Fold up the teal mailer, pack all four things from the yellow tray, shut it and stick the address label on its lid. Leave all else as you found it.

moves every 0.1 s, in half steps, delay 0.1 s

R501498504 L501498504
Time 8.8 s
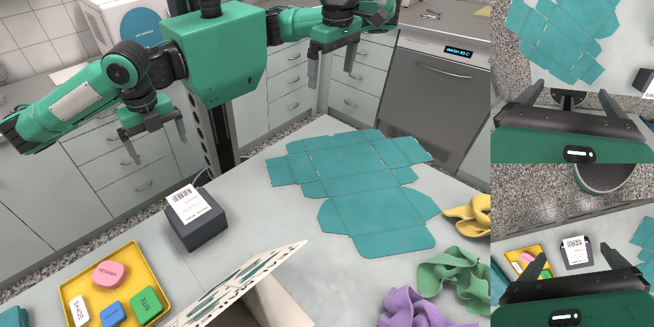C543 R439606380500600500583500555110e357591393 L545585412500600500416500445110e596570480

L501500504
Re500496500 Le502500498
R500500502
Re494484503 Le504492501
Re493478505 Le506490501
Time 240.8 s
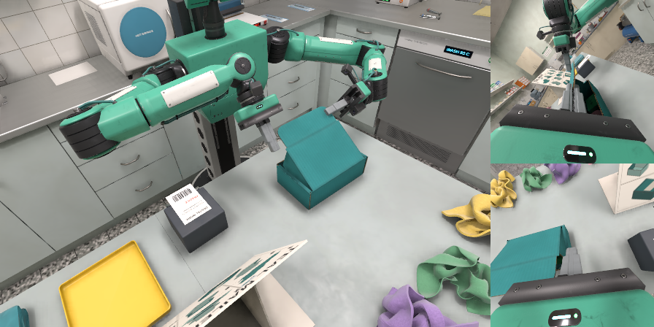C543 R509618386534580450414506450000e405585377 L547617421417500444471586543002e619629541

R533498489527494520500e546494499 Le502494500
R546502495527496520500
R557504503526496520500
R562506508524496521500
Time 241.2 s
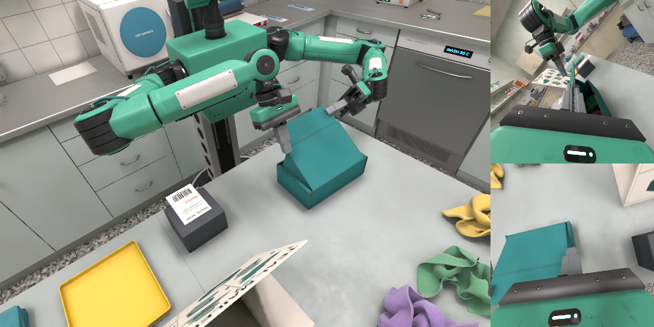C543 R517618384522593470415503448000e415583377 L547617421417500444471586543002e619628541

R565504512523496519500
R563506512523496517500
R561512515521498515500
R560522519516498512500
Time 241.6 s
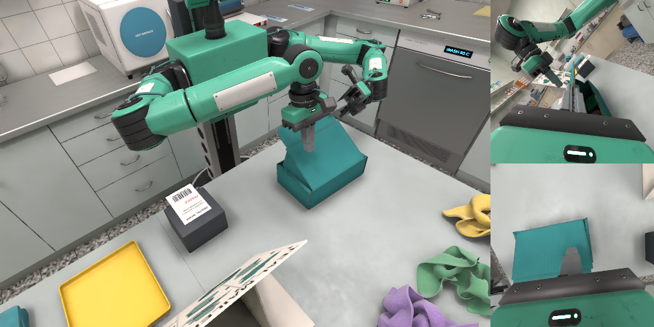C543 R532620387509599488416501445000e434583379 L547617421417500444471586543002e619628541

R558528521513498508500
R552530520511498508500
R541528518509498507500
R529518514505498503500
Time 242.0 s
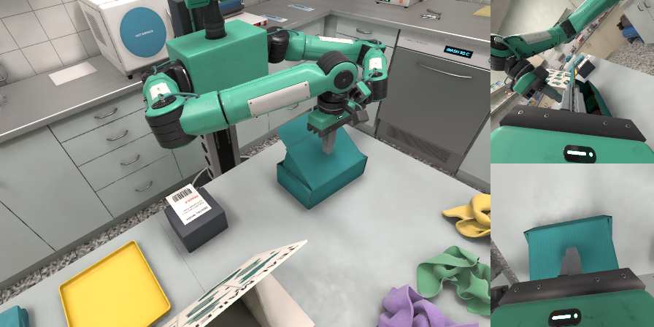C543 R544626391501600498417500444000e450586383 L547617421417500444471586543002e619628541

R513508508502500502500
hold
hold
hold
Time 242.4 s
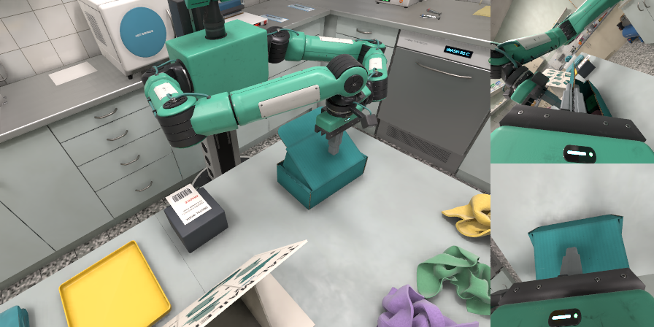C543 R547628392500600500417500444000e456588384 L547617421417500444471586543002e619628541

hold
hold
R496500501
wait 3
R498500500
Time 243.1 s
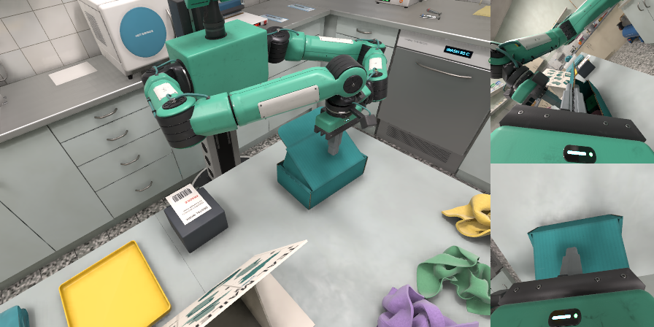C543 R547628392500600500417500444000e455588384 L547617421417500444471586543002e619628541

R498504500
R496506501
R496504501
R498502500
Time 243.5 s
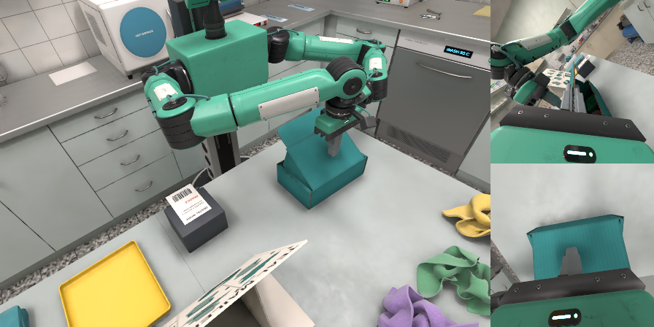C543 R547629392500600500417500444000e455589384 L547617421417500444471586543002e619628541

R498502500
R498502500
R496504501
hold
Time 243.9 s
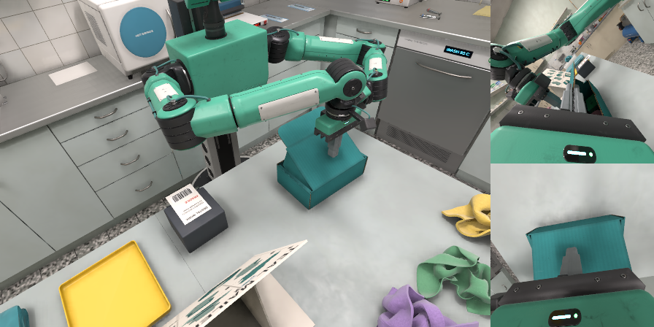C543 R547630392500600500417500444000e455589384 L547617421417500444471586543002e619628541

R498498500
hold
hold
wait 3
R496498503 L496500501493500495500
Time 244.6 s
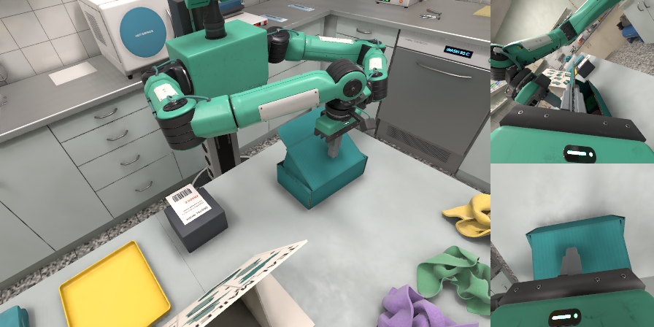C543 R547630392500600500417500444000e455589384 L547617421417500444471586543002e619628541

L496502503486500490500
L494504503480500487500
L494506503475500484500
L494506503471500480500
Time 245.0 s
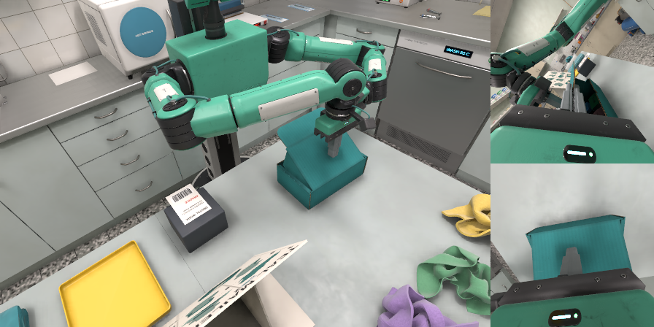C543 R547630392500600500417500444000e455589384 L547618422417500444478592533002e619630541

L494506503468500479500
L496506501468500479500
L496506501468500479500
L496508501468498477500
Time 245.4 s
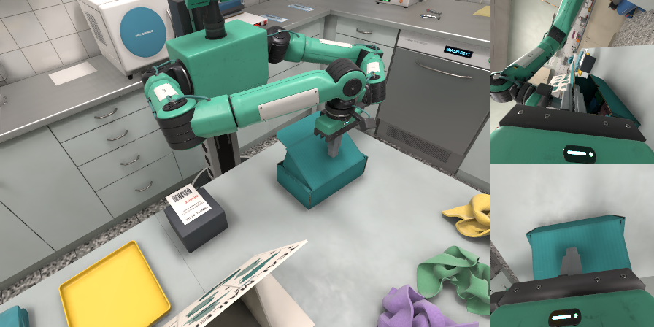C543 R547630392500600500417500444000e455589384 L547620422417500445492599512002e618634541

L496508501468498477500
L498506500468500479500
L498508498468500479500
L500508498468500477500
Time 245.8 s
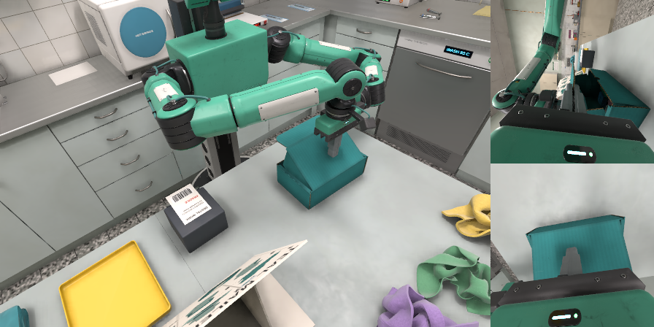C543 R547630392500600500417500444000e455589384 L547622422417500444508599489002e617638541

L500508498468500477500
L500508498468500479500
L499506496468498479500
L499506496468498477500
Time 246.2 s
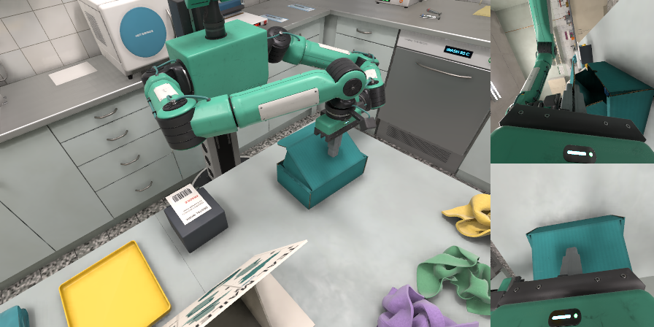C543 R547630392500600500417500444000e455589384 L547624422417500444523591466002e615642541

L499506496468500477500
L499506496468500479500
L499504496468500479500
L501504496470500478500
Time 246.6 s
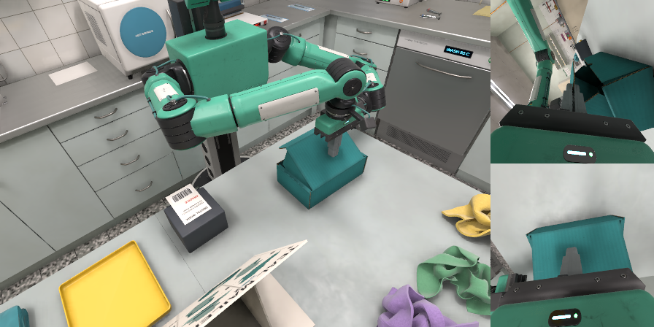C543 R547630392500600500417500444000e455589384 L548626421417500444536577447002e614647540

L501502496473500480500
L501502496475500484500
L499502496477500485500
L499500496482500489500
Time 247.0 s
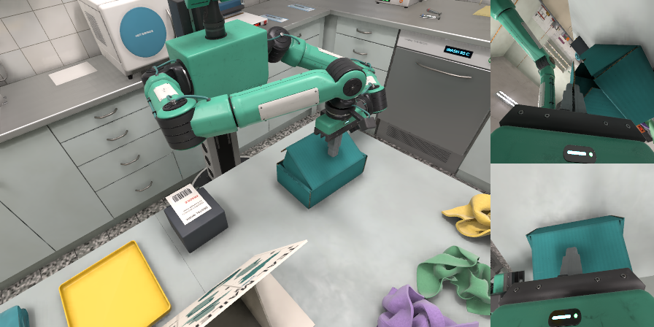C543 R547630392500600500417500444000e455589384 L549627420417500444545560434002e612650539

L498500498486500490500
Le501498496
L496498501
hold
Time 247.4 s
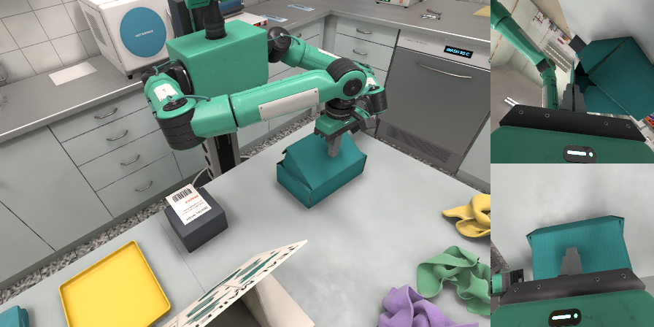C543 R547630392500600500417500444000e455589384 L549628419417500444548552429002e611652538

hold
hold
R496502499 L498498500495500495500
L500500498491500493500
R496504499 L500500498491500491500
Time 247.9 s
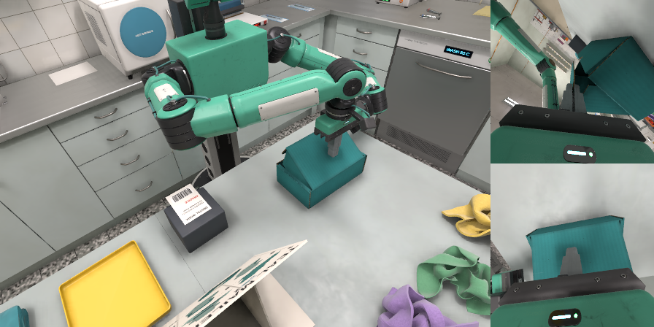C543 R547630392500600500417500444000e455589384 L549628419417500444549551429002e612651538

R498504498 L500500498491500491500
R498506498 L501502496491500493500
R499506496 L501504496491500493500
R499504496 L499504496
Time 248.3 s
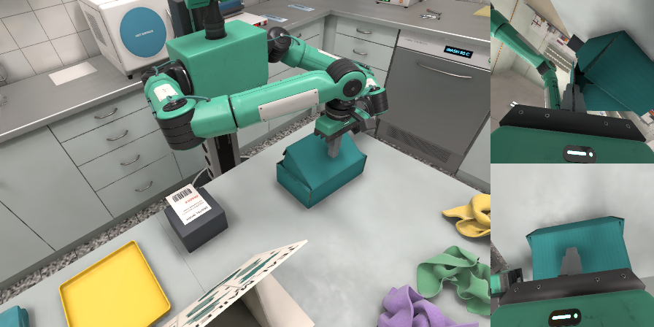C543 R547630392500600500417500444000e455589384 L549628419417500444550544426002e611653538

R499504496 L499502496495498495500
L499502496
L498500498497500496500
R498502500 L498500498
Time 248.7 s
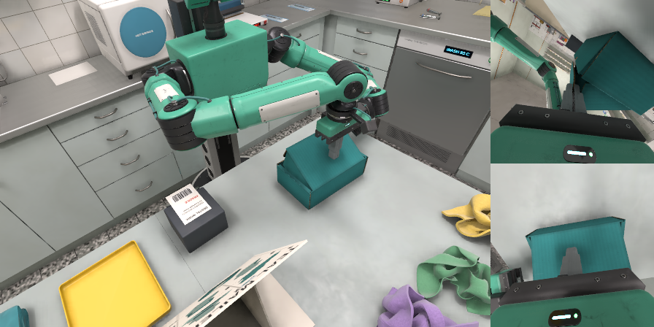C543 R548631391500600500417500444000e456590384 L550629418417500444551540424002e610654537

hold
hold
L496498499500498498500
L496500501497498496500
R496504503 L498504500495498495500
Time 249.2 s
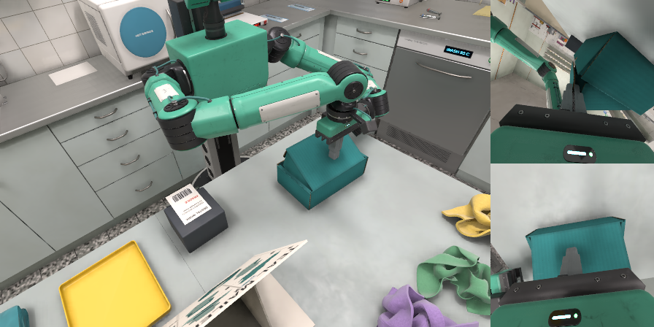C543 R548631391500600500417500444000e456590384 L550630418417500444552539424002e610654537

L496508501493500493500
R496506503 L496508501493500493500
R496506503 L496508503493498493500
R496506503 L496508503491498493500
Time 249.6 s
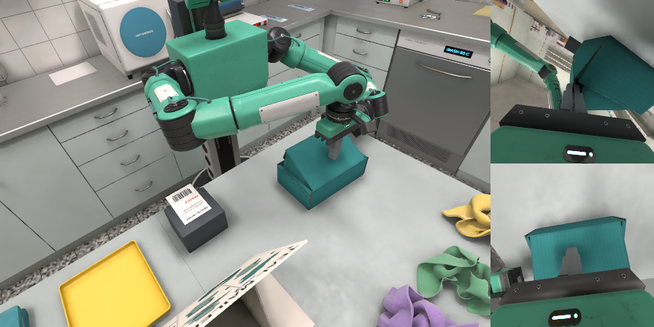C543 R548632391500600500417500444000e456590384 L550631418417500444553534422002e610656537

L498508500491500493500
R496504503 L498506500493500495500
L498504500495498495500
R496502503 L496504501495498495500
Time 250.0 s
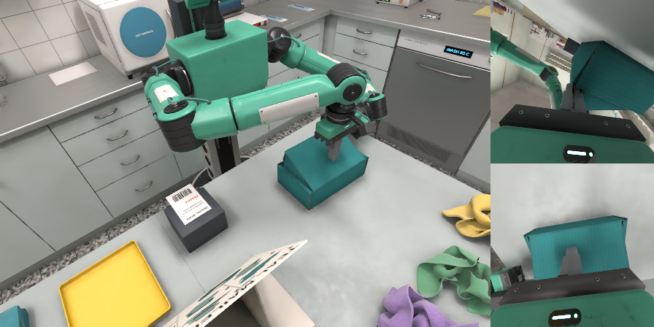C543 R547633391500600500417500444000e455590384 L549633418417500444554528420002e609657538

hold
hold
hold
L496498503500500498514
L494498503500500498507
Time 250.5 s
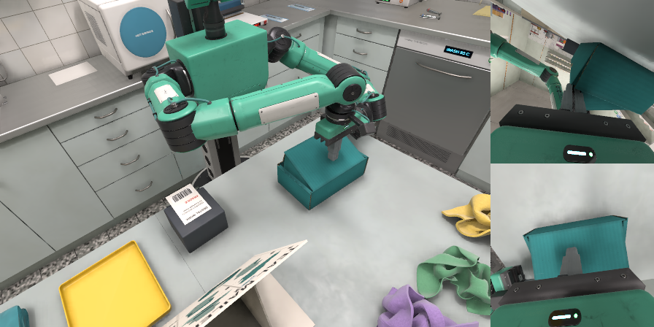C543 R547633391500600500417500444000e455590384 L549634418417500444554526420002e608658538

L494498503
L496498503
L501496508
L510496513
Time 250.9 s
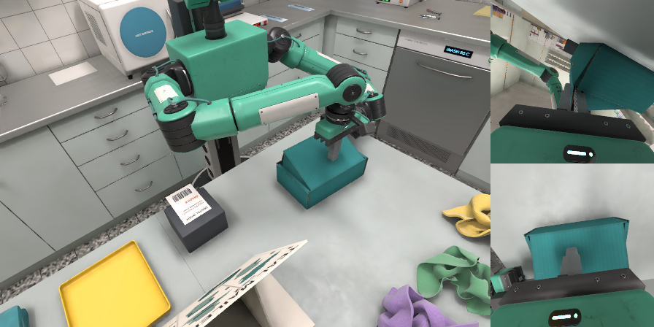C543 R547633391500600500417500444000e455591384 L549634419417501444554526420008e609658539

L521496519
L528496522
L532494523
L532488523
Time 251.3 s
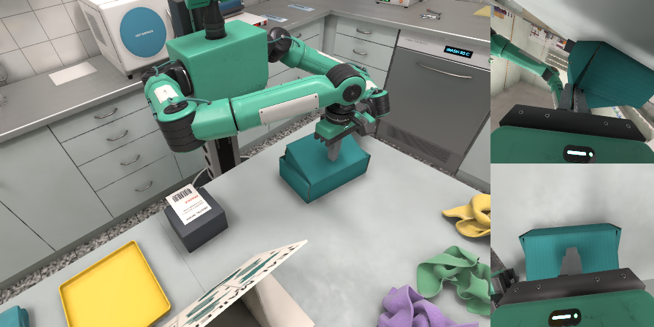C543 R547633391500600500417500444000e455591384 L554633423417501444555526420008e609657543

L526482520
L516480514
L507486507
hold
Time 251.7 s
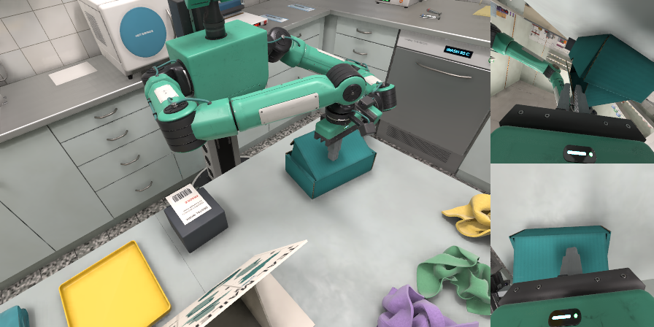C543 R547633391500600500417500444000e455591384 L560630427417501444554526420011e610654547

L498496500498500500496
L496498501498500500508
hold
L496498501500498498500
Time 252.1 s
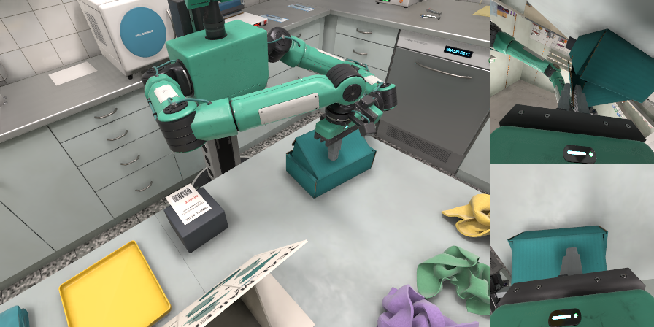C543 R547633391500600500417500444000e455591384 L560630427417500444554526420009e610654547

hold
hold
hold
R495496495
R492494489500502500500
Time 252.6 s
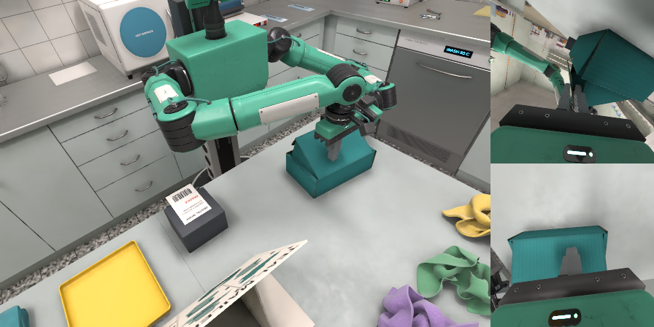C543 R547633391500600500417500444000e455591384 L560630427417500444555526420009e610654547

R486496478500506500500
R481502473500510500500
R481508471500510500500
R481512473500510500500
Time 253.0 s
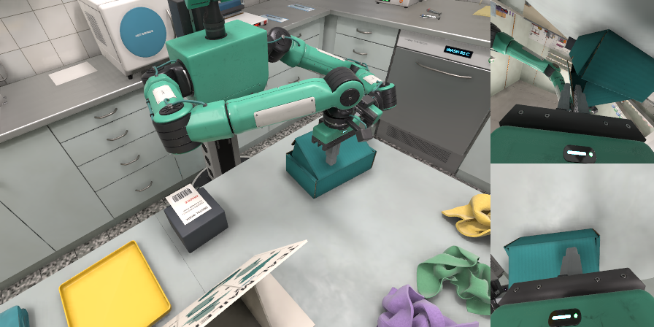C543 R545633386500600500414500448000e453591383 L560630427417500444555526420010e610654547

R485514480
R488514488
R493510495500502498500
R498506500
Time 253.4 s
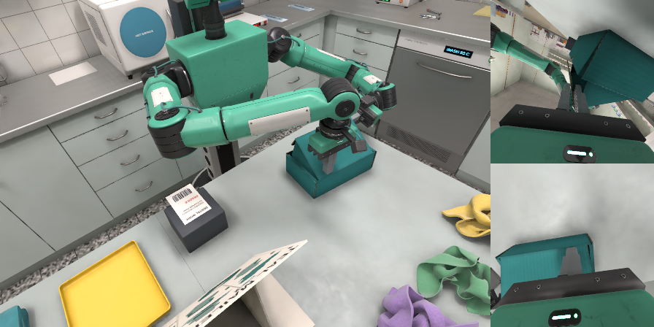C543 R542636382500600500413500452000e450592381 L560630427417500444555526420010e610654547

R498506500500500500500
R498508500
R498510500
hold
hold
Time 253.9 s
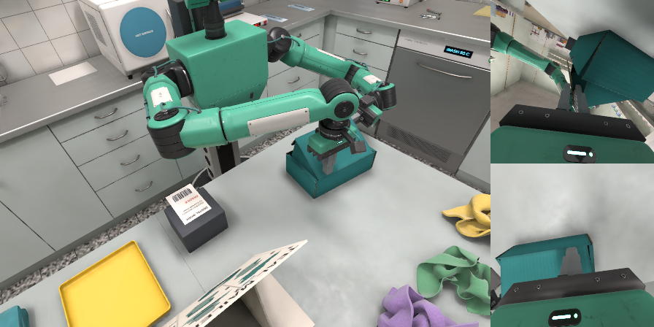C543 R542636382500600500412500452000e450593381 L560630427417500444555526420010e610654547

R498512500 L500498498507504505500
L500498498516508510497
R498514500 L500498498520510513500
L502498498520510513500
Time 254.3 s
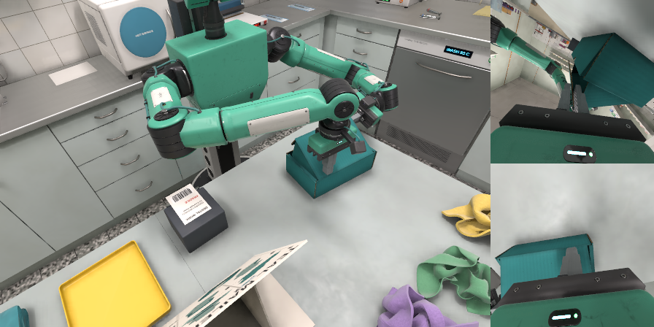C543 R542636382500600500412500452000e450593381 L560630427415500447550534420007e611654546

L500496500516508510500
L500496500511504506500
L500496500507502503500
hold
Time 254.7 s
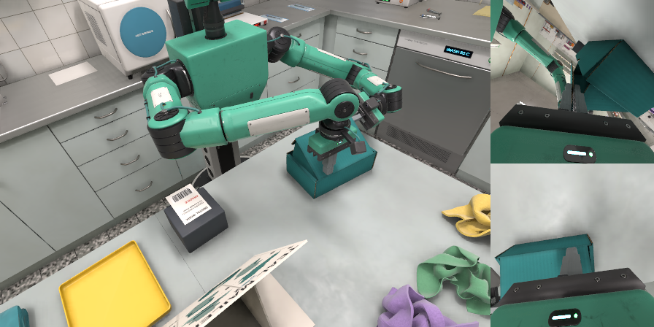C543 R542637382500600500412501452000e450593381 L560630427413500452543546422005e611653543

L498498498
R496514503
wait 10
L496498499500500500504
L495498497500500500495
hold
hold
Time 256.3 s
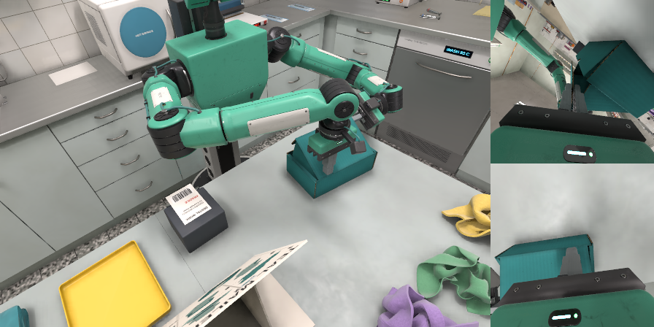C543 R542637382501600500412500452000e450593381 L560630427412500452542547423005e611653543

hold
hold
hold
R498514500 L498498498496500499500
R498516498 L498500498493500497500
